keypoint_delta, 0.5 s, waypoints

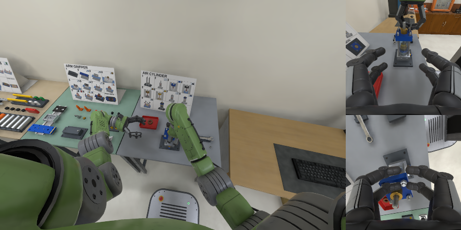R 18 685 326, 1 100 0, -40 0 -92, 7, tips 18 -11 130, 18 12 131, -18 13 131, -18 -12 131. L -192 675 387, 96 26 -14, -14 0 -99, 72, tips 18 44 147, 18 -44 147, -18 -43 147, -18 44 146. Base. Camera 835, 0 81 59, 100 0 0

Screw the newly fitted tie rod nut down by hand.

R500500500497500494502501506t500506500i500492499m500499499r500501499 L500500500500500505499500496t500500500i500500500m500500500r500500501 B500500500
